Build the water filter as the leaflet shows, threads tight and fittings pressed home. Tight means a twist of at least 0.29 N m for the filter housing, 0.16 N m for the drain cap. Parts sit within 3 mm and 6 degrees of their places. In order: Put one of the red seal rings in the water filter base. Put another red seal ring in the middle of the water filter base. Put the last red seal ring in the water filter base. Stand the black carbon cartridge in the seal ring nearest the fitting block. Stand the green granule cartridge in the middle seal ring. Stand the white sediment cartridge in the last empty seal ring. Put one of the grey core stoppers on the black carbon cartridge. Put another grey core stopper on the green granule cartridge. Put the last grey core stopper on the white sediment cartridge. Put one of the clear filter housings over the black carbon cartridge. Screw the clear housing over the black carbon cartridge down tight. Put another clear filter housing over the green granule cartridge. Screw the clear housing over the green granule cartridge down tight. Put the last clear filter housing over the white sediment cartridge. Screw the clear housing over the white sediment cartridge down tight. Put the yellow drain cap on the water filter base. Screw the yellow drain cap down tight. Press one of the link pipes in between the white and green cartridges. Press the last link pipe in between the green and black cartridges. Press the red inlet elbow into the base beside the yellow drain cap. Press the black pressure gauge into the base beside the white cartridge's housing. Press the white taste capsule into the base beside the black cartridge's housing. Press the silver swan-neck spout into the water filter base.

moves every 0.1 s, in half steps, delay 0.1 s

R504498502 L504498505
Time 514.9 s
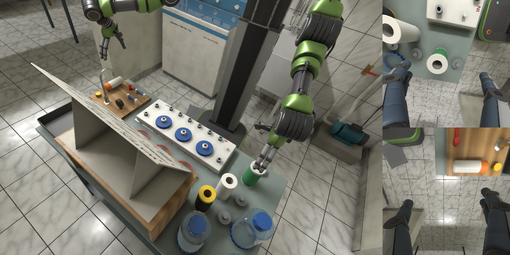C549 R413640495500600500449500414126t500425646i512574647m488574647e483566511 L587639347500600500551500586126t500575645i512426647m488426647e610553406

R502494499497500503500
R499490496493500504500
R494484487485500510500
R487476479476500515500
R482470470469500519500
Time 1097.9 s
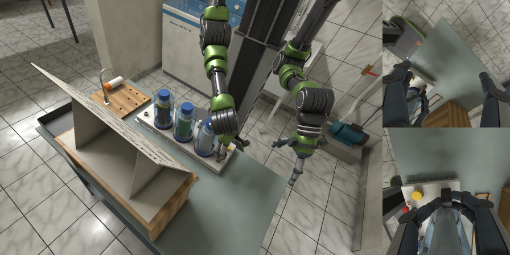C549 R553658357506600493441498419014t500485644i512516646m488516645e533575429 L599634335500600500504500400126t500575645i512427647m488427647e618598434

R500510503
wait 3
R500508503
R500506503
R500502503
R500500503
R501496501
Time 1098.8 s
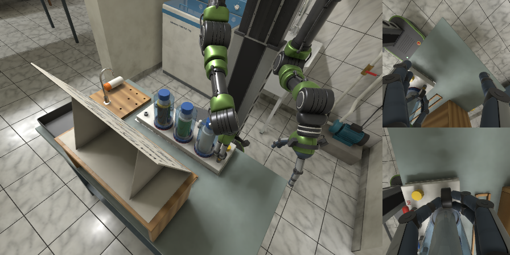C549 R552658357506600493441498419014t500485644i512516646m488516645e533576429 L599634335500600500504500400126t500575645i512427647m488427647e618598434

hold
R501496501
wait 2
Rt500514494i500488495m500487495
Rt500505499i500496499m500495499
Rt500499500i500501500m500501500
Rt500498500i500502500m500502500
Rt500497500i500503500m500503500
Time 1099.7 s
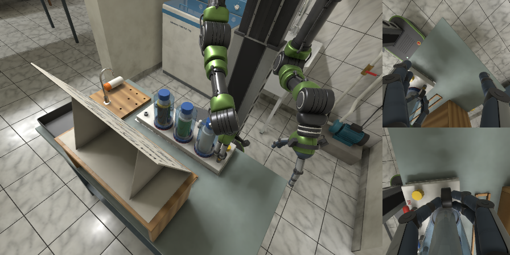C549 R553657357506600494441498419017t500484645i512518647m488518646e533576429 L599634335500600500504500400126t500575645i512427647m488427647e618598434

Rt500496500i500504500m500504500
Rt500488500i500510500m500510500
hold
R499498504
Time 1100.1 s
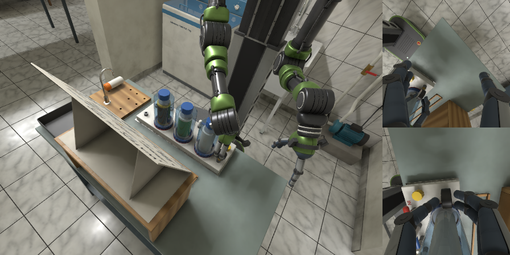C549 R553657357506600493442498419032t500476645i512524647m488524646e533576429 L599634335500600500504500400126t500575645i512427647m488427647e618598434

hold
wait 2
R500492503
R500486503
R499476504
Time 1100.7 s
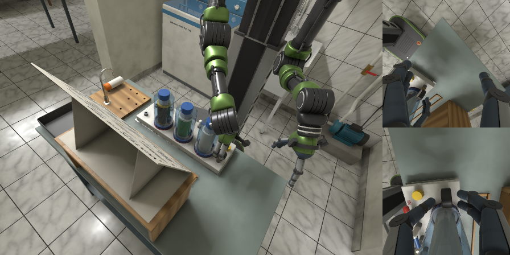C549 R553657357506600494441498419041t500470645i512529646m488529646e533576429 L599634335500600500504500400126t500575645i512427647m488427647e618598434

R500468506497498500500
R509468511490494505500
R522470517481488509500t500499500i500501500m500501500
R534476531471484514500
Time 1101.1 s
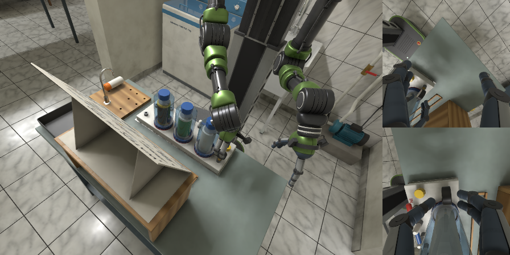C549 R553653357506600492442497418041t500470645i512529646m488529646e533578432 L599634335500600500504500400126t500575645i512427647m488427647e618598434

R542476540465478517500
R544478556464476516500
R542478567464472516500t500499500i500501500m500501500
R535482580468470514500
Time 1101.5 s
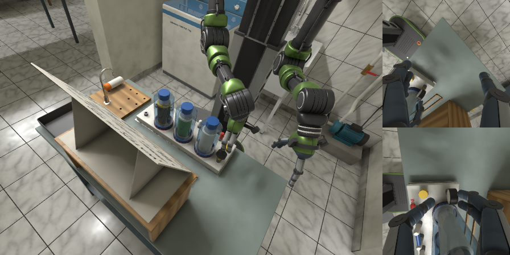C549 R559649362499597476452479415043t500470645i512530646m488529646e536587446 L599634335500600500504500400126t500575645i512427647m488427647e618598434

R524484589470466513500i500501500
R509486600472464513500
R493490609474460511500t500499500i500501500m500501500
R471494616478460510500
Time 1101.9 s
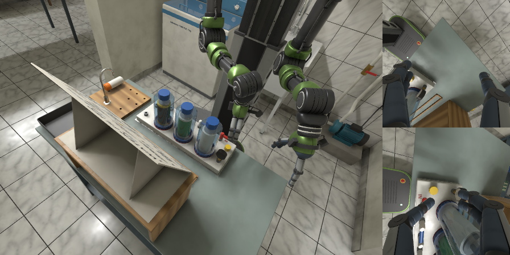C549 R563647374498591459469461413044t500469645i512530646m488530646e535595465 L599634335500600500504500400126t500575645i512427647m488427647e618598434

R451498617483458507500i500501500
R431502610488460505500
R417506601492460503500t500499500i500501500m500501500
R407510591494464503500
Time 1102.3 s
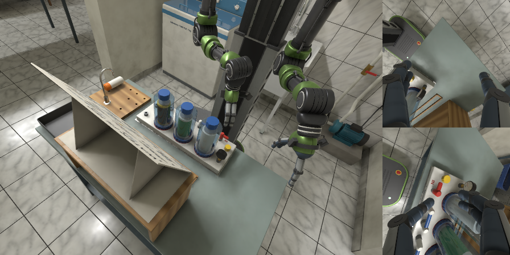C549 R557646392504586450491451414046t500468645i512531646m488531646e529598487 L599634335500600500504500400126t500575645i512427647m488427647e618598434

R402510584500466503500
R398510580502468504500
R395510575503470503500t500499500i500501500m500501500
R392510572503472503500
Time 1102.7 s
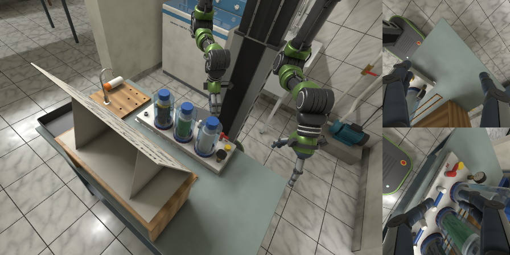C549 R542648405514586450508449414047t500468645i512532646m488531646e526597503 L599634335500600500504500400126t500575645i512427647m488427647e618598434

R389508569506472503500
R389508569507474504500
R389506569507476504500i500501500m500501500
R390504568509478505500
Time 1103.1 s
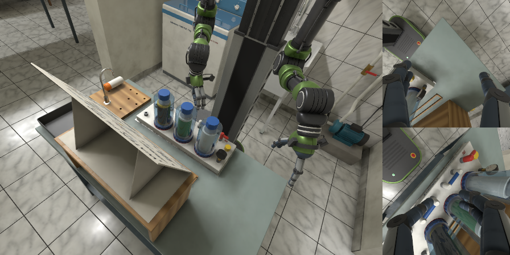C549 R525649416521587455522451416048t500467645i512532646m488532646e531596512 L599634335500600500504500400126t500575645i512427647m488427647e618598434

R389502569509480505500
R387502568509482505500
R387502568507484507500t500499500
R387500565506484508500
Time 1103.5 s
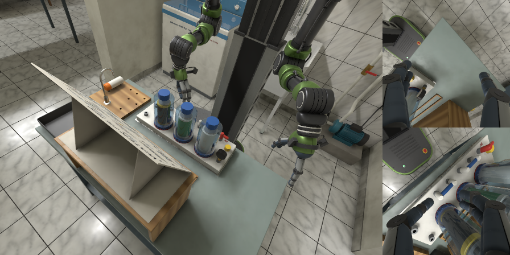C549 R508650427524589461532455417049t500467645i512533646m488533646e538595511 L599634335500600500504500400126t500575645i512427647m488427647e618598434

R389498567506486508500
R389498567505486507500
R387500565503488508500t500499500i500501500m500501500
R387500565503488508500
